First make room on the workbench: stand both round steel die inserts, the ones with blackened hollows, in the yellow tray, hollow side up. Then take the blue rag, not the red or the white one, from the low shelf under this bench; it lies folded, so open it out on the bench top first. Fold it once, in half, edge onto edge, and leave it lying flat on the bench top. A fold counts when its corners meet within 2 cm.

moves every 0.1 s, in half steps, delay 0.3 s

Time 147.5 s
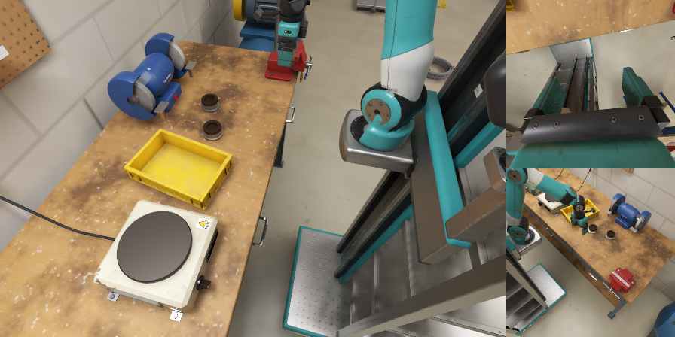C552 R522611452500600500523500597094e562515403

hold
R482512507500504500500
R454532518500508503500
R427550528500512503500
R416558533502514504500
R413560533502514504500
R411562533502516504497
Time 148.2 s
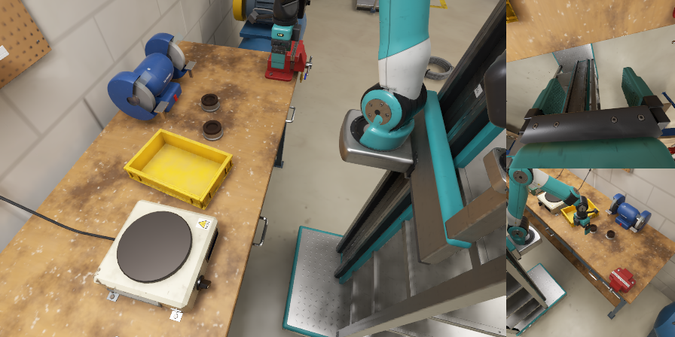C552 R514617455499600500528500596094e555518410

R408562534502516504500
R409562535502516504496
R409562535502516504500
R409562535502516504500
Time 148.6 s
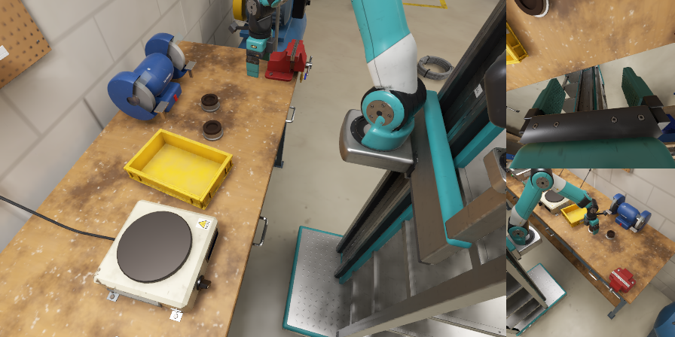C552 R495630462497600502538500592091e540529421

R409560535504514505500
R411562536504514505500
R412562535504516505500
R412564535502516504500
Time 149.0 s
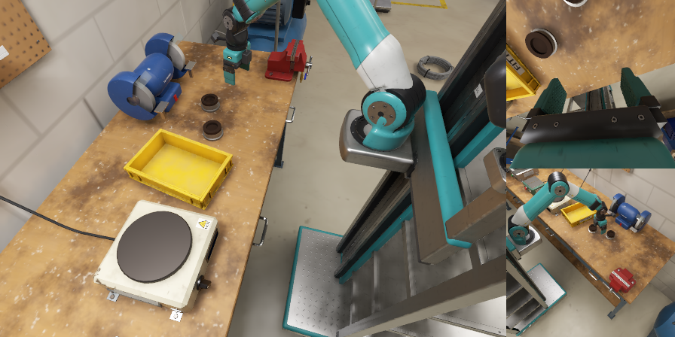C552 R476643470495600503548500587090e526545428

R416568533502512504500
R423576530502510504500
R437578525
R456570520
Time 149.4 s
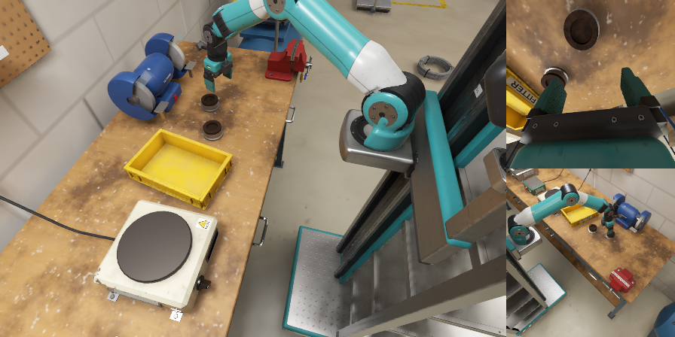C552 R458657477493600505557500582090e514566433

R474544511
R489518504
hold
hold
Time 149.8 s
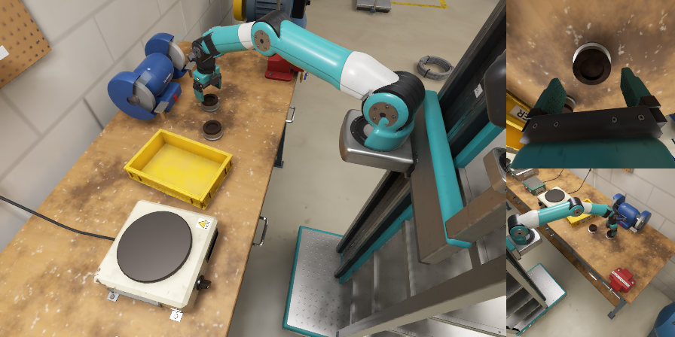C552 R448671481492600506559500580090e509588435

R500518503
R500536503
R500546503500502500500
R500542503
R499538504
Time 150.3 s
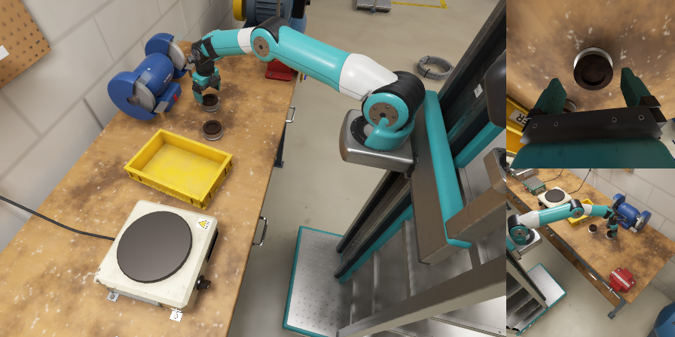C552 R448674481492599506559500580090e509593436

R499530502
R500516500
hold
hold
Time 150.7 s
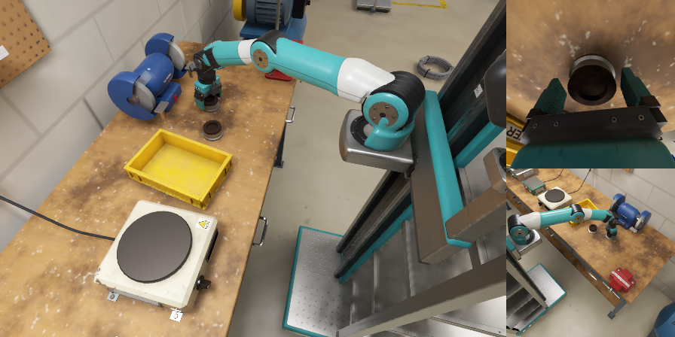C552 R448682482492599506560500580090e509601436

R500500500500500500460
R500500500500500500460
R500500500500500500460
R498498499500500500490
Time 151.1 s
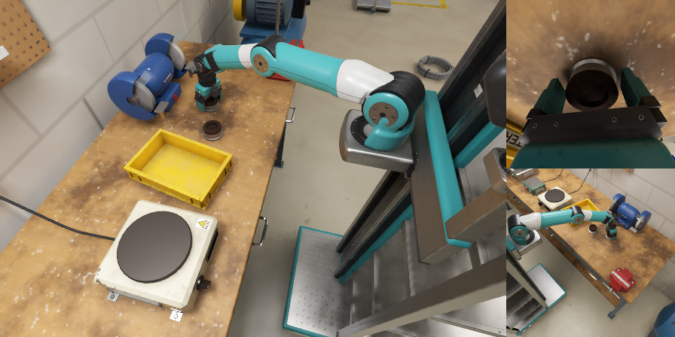C552 R448684482492599506560500580089e509602436

R498498499500500500490
R498498499500500500490
hold
hold
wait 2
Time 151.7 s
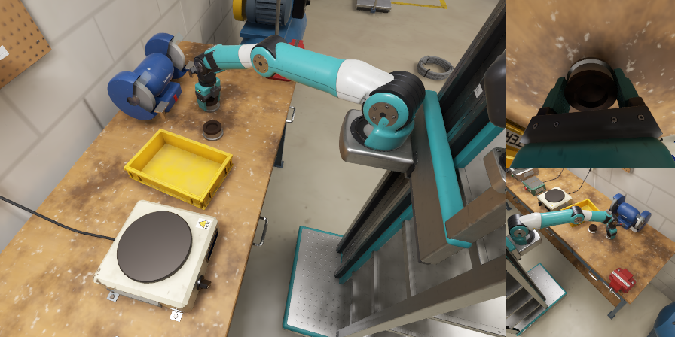C552 R448684482492599506560500580069e509602436

R500492500
R498482499
R498462493
R494440488
R494416478502498501500
R492406467
R488412446500494500500
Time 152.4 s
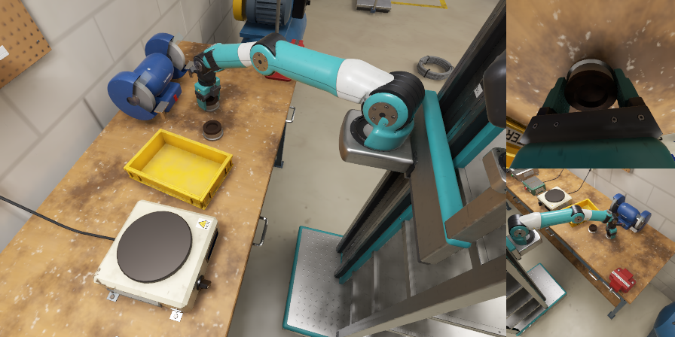C552 R448680481492599506560500580069e508595435

R482432427498488499500
R478460409500484500500
R474478397500480500500
R474492391500478500500
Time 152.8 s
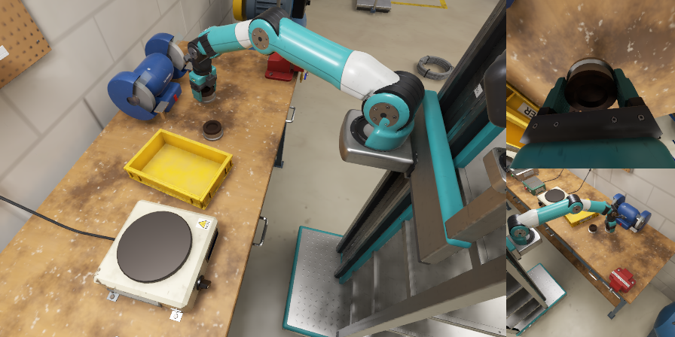C552 R445663472491599506557500582069e507577429

R473494388500478500500
R475494389500478500500
R474494394498478499500
R474496394498478499500
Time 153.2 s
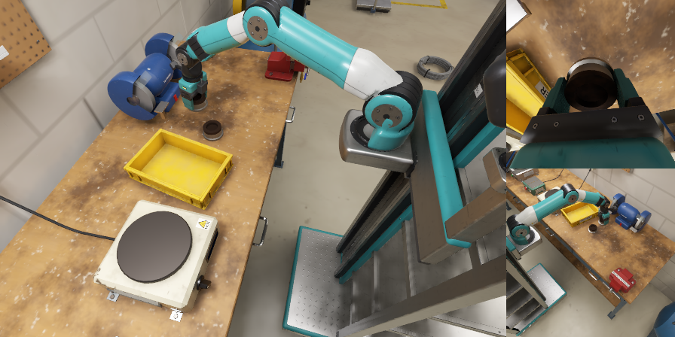C552 R440661451490599505545500589069e504568417

R472496390500478500500
R473494388500478500500
R475494392500478500500
R476496395500480500500
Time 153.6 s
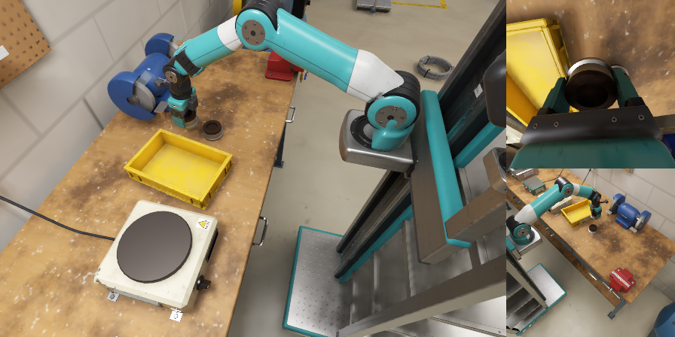C552 R435661428490599503530500595069e500566405

R475496402500480500500
R481494419500484500500
R486494438499488502500
R493494465499494502500
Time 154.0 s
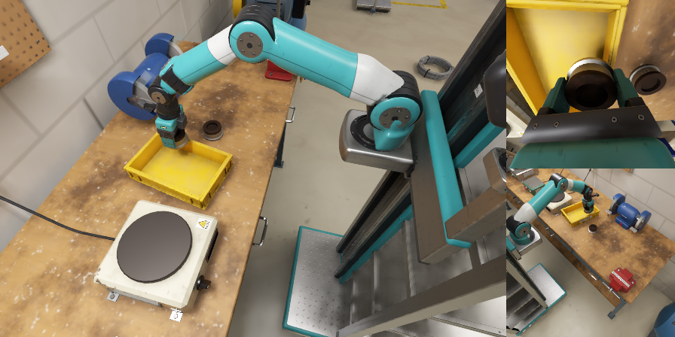C552 R429661405490599502515500599069e498567393

hold
hold
hold
hold
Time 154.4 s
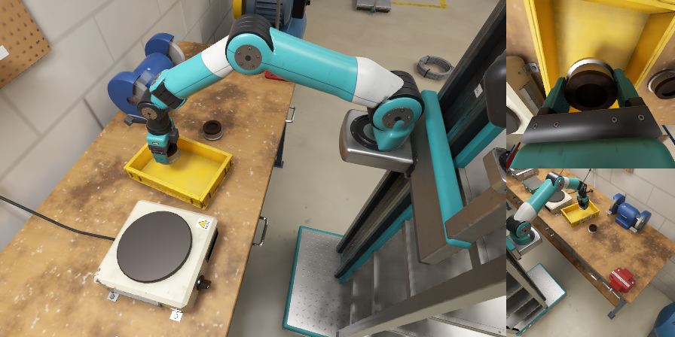C552 R426662394489599501508500600069e497568389

R500520500
R500550500
R502574501
R502574501
R502564501
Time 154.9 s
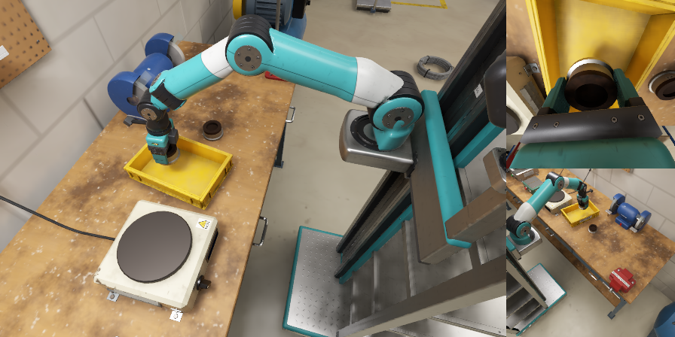C552 R426665394489599501508500600069e495572389

R500542500
R500516500
R501506498501500498511
hold
